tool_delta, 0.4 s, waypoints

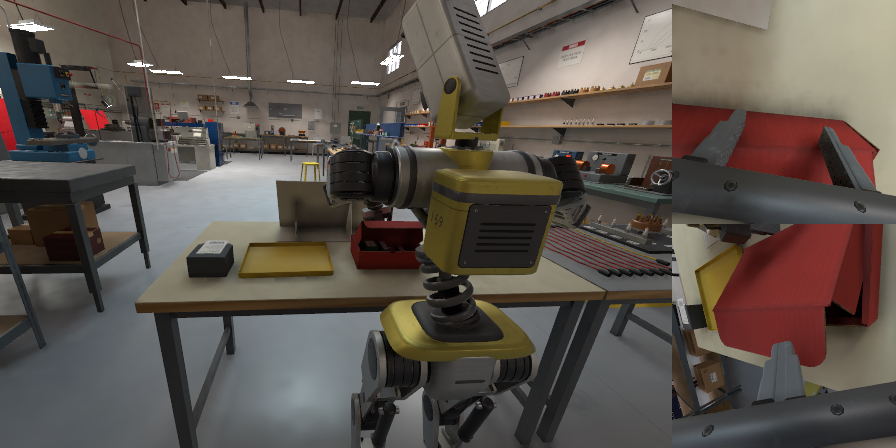R 309 277 933, -64 76 10, 77 61 21, 0. L 206 414 1107, 26 97 2, 96 -26 10, 77. Base. Camera 485, 1 32 95, 100 -5 0

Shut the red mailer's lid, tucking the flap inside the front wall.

R496468535443527489500 L496497511500500500500 B500500500
